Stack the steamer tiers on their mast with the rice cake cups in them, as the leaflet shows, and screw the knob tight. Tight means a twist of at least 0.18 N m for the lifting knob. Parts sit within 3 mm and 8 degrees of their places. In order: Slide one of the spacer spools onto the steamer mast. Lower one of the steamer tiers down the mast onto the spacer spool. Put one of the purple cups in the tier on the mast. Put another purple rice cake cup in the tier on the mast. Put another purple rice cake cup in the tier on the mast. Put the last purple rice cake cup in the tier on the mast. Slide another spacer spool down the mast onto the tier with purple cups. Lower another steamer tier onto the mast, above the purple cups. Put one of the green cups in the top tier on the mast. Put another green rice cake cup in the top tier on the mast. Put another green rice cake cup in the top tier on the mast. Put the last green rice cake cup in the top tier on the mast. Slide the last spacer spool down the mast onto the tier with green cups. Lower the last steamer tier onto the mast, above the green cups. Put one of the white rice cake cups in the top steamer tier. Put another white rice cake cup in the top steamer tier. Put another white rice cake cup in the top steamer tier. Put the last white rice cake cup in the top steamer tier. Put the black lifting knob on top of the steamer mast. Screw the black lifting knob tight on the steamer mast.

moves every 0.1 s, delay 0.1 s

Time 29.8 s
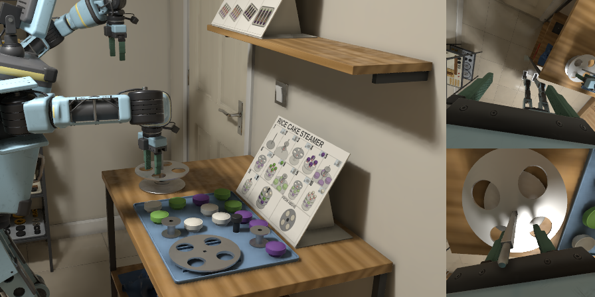C519 R443672677500600500564500423052e449596603 L397589773500600500548500412110e329569779

R499498500
R500490499500500499500
R503482497501501499517
R510482491503506497500
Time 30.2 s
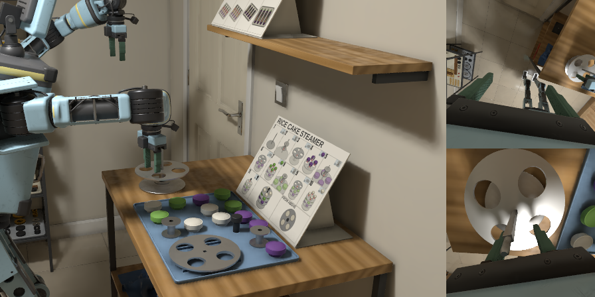C519 R443669677501600501563500423052e449595602 L397590773500600500548500412110e329569779

R517486483504512495500
R522490478504515493500
R524493477504516492500
R525496478504516491500
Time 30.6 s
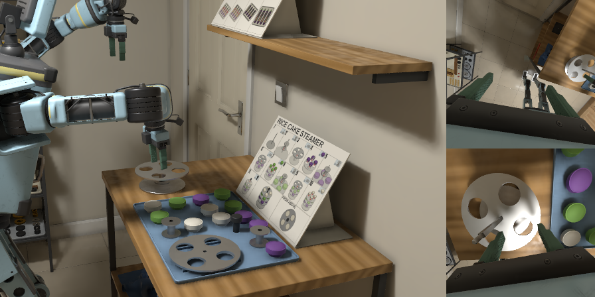C519 R452663668511599506546500411069e449591589 L397589773500600500548500412110e329569779

R526498480504516491500e497495478
R527501481503517492500
R528503482502517492500
R528505482501517492500
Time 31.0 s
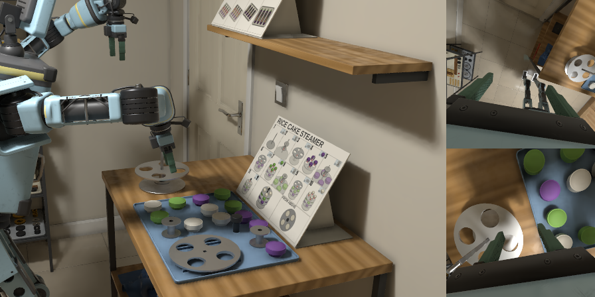C519 R464663660525597506522500403069e448591582 L397589773500600500548500412110e329569779

R527506482501517492500
R526507483501517492500
R526509483500517491500
R525511483499517491500
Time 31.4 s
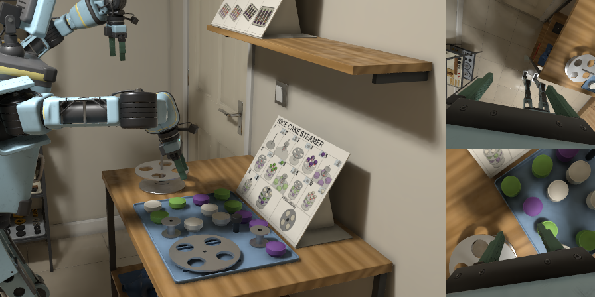C519 R474666653536593501500501400069e448592579 L397589773500600500548500412110e329569779

R525513484499516492500e501504503
R523513485499515493500
R519511486498513493500
R513511490498510495500
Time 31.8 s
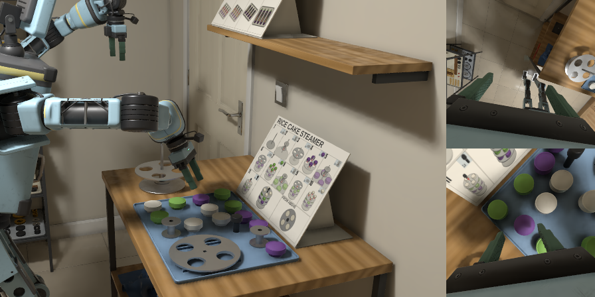C519 R484671646545589489476500403069e448595580 L397589773500600500548500412110e329569779

R509510494499507497500
R505507497
hold
hold
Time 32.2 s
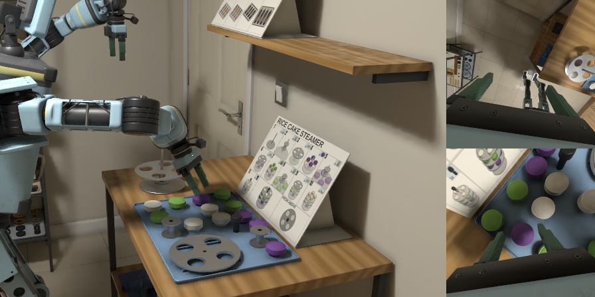C519 R488675644547587484468500405069e448597582 L397589773500600500548500412110e329569779

hold
hold
R499507500
R498514500
R499517500
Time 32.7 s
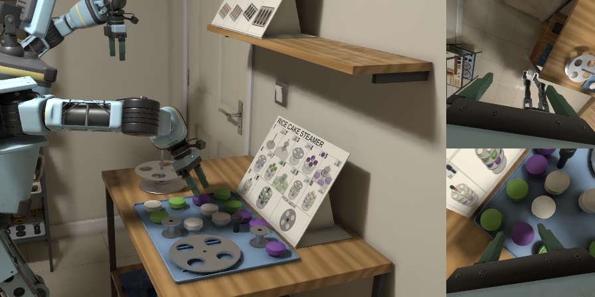C519 R487677644547587484468500405069e448598582 L397589773500600500548500412110e329569779

R500514500
R500509500
hold
hold
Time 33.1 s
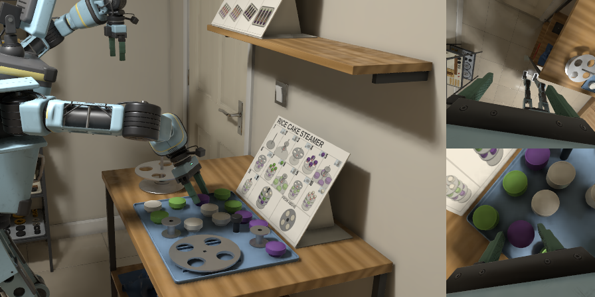C519 R487682644547587484469500405069e449601583 L397589773500600500548500412110e329569779

R500499500500500500481
hold
hold
hold
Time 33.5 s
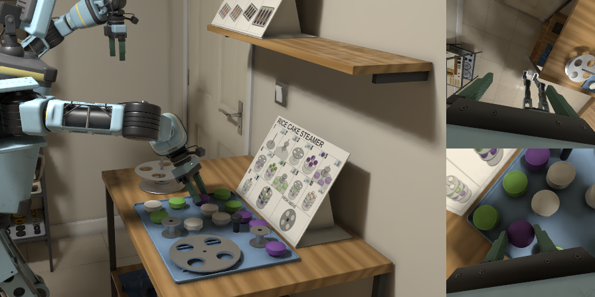C519 R487682644547587484469500405053e449601583 L397589773500600500548500412110e329569779

R500499500
R500493500
R500487501
R500481501e500488497
R499479500e499486497
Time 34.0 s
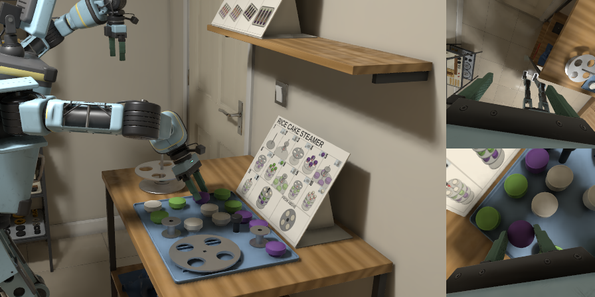C519 R487679644547587484469500405053e449600583 L397589773500600500548500412110e329569779

R499481499
R500485500
R499494500
hold
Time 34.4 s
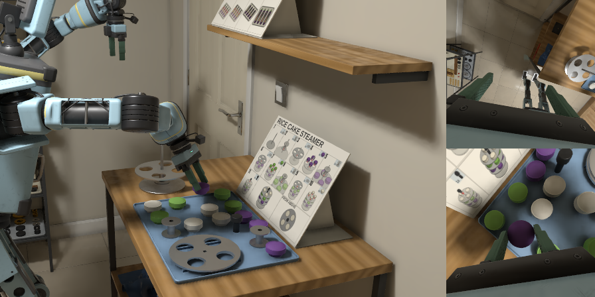C519 R487671644547587484469500405053e448595581 L397590773500600500548500412110e329569779

hold
hold
R498493506
R496486514
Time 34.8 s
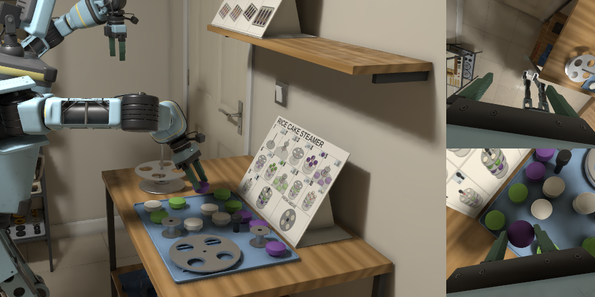C519 R487669645547587484469500405053e448595582 L397589773500600500548500412110e329569779

R491482527
R487482537500499500500
R485479544
R485477547e499488542
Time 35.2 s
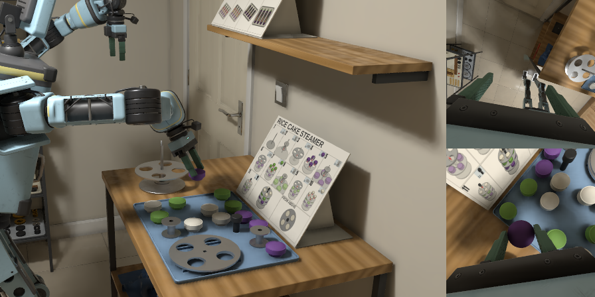C519 R482662657547587485469500405053e449593590 L397589773500600500548500412110e329569779

R484477548500499499500e496487544
R483478549e494490544
R482483549e491494546
R479492549
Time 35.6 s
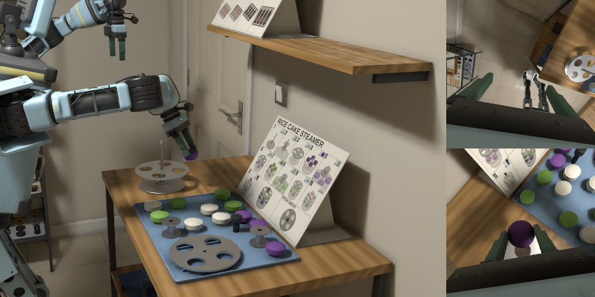C519 R474652680548587485470500405053e446588613 L397590773500600500548500412110e329570779

R474501546
R468513538500501500500
R464518525
R464518512
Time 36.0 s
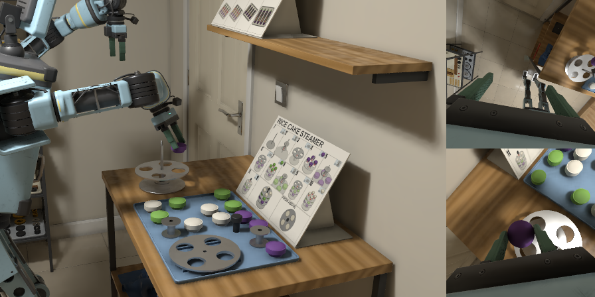C519 R463655696548587484469500405053e442590627 L397590773500600500548500412110e329569779

R474517503500501500500
R485514500
R493509500
hold
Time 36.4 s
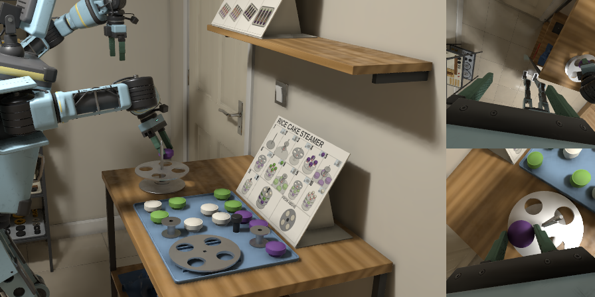C519 R453662698548586484468500405053e440594633 L397589773500600500548500412110e329569779

hold
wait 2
R499508501
R499515502
R499517502
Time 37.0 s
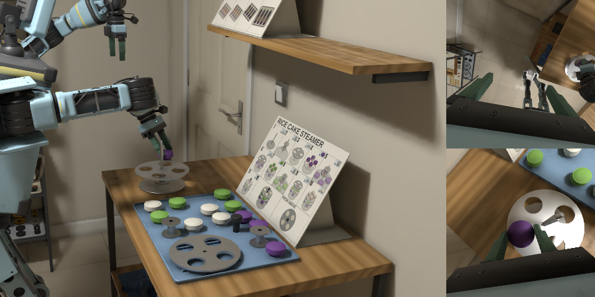C519 R452664698547587484468500405053e440596634 L397589773500600500548500412110e329569779

R500514501
R500508500
R500503500
hold
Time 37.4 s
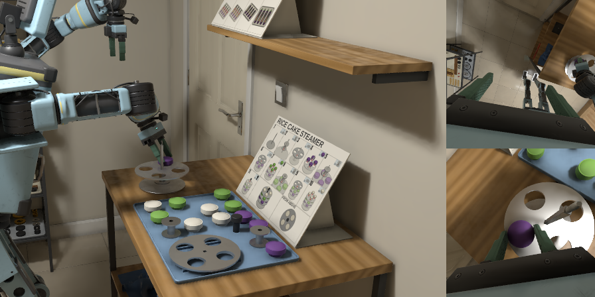C519 R453669698548586484468500405053e440598634 L397589773500600500548500412110e329569779

hold
R500500500500500500515
hold
hold
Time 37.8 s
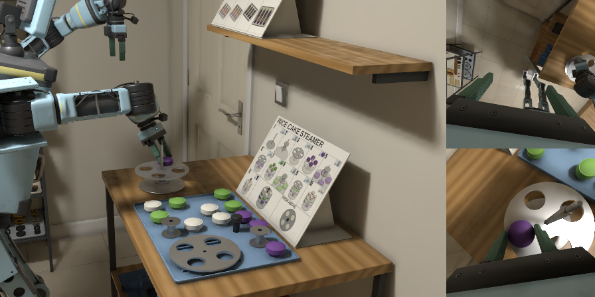C519 R452669698548586484468500405062e440598634 L397589773500600500548500412110e329569779

hold
R500498500
R500491500
R502482500
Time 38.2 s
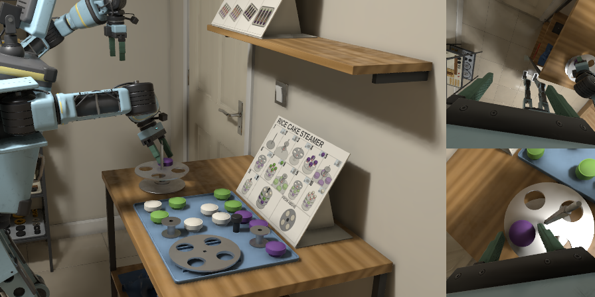C519 R452668698548586484468500405068e440598634 L397589773500600500548500412110e329569779

R513474501501500502500
R525472500501501504500
R536477493502501505500
R542483485502501505500
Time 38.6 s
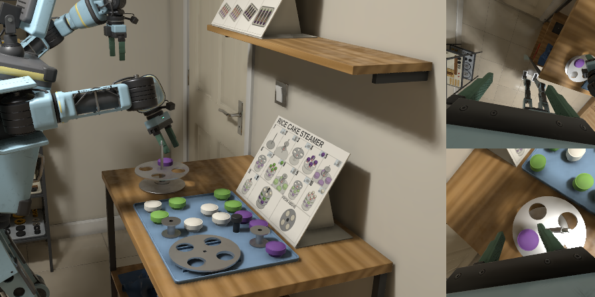C519 R462657697543589485467500405068e441593630 L397589773500600500548500412110e329569779

R541489474502502504500e511493473
R537494465501502503500
R533499459
R530502456500502500500
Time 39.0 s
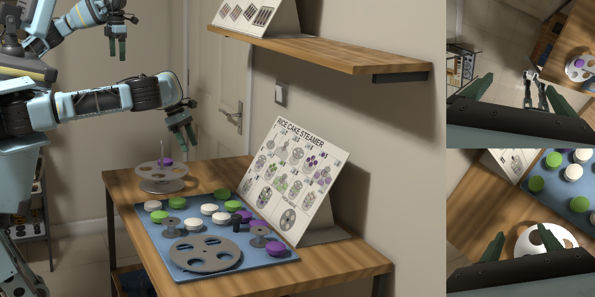C519 R477654686539591486465500406068e445591620 L397590773500600500548500412110e329570779

R528505455
R528507455500502499500
R528509455500502499500
R528510455499502499500e502502467
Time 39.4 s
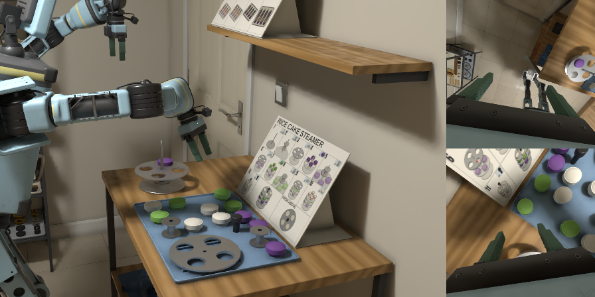C519 R491656664539591485462501407068e449592599 L397589773500600500548500412110e329569779

R528511455499502498500e501502471
R528510456499502498500
R528510455499502498500
R527510455499503499500
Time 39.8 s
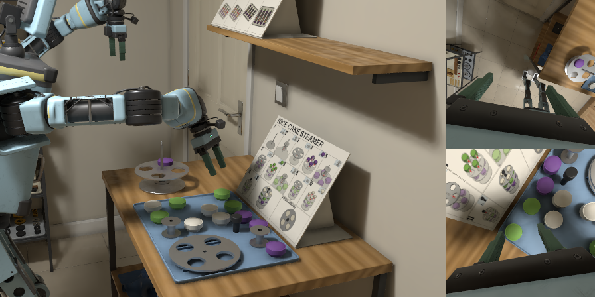C519 R502660647541589482460500408068e449593589 L397589773500600500548500412110e329569779

R528510455500503499500
R528509456500502498500
R527510455499502498500
R527510455499502498500e497504484
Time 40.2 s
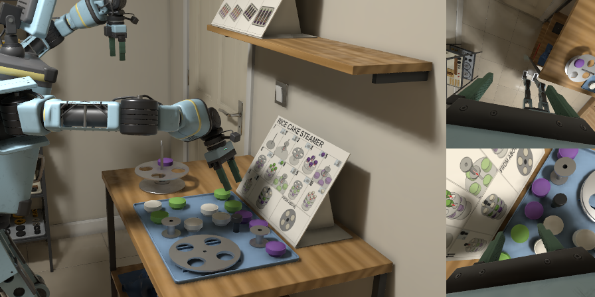C519 R515665625542588480457500410068e447597576 L397589773500600500548500412110e329569779

R528510455499502498500
R527509457500502498500
R524511460500502499500
R520512466499502499500
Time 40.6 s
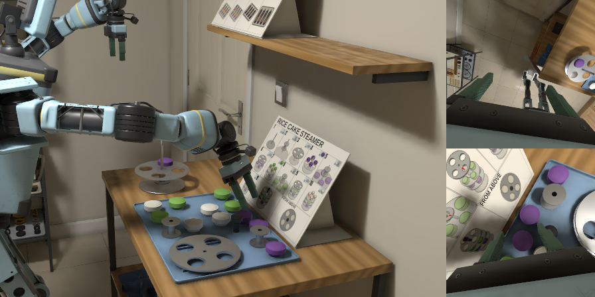C519 R526669608543587478454500411068e446599572 L397589773500600500548500412110e329569779

R514512476
R508512486500501499500
hold
R501502499
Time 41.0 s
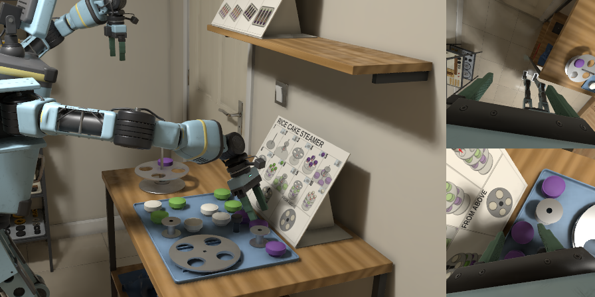C519 R531674599544587477452500412068e446603570 L397589773500600500548500412110e329569779

hold
hold
hold
R500508500
R500515500499500500500
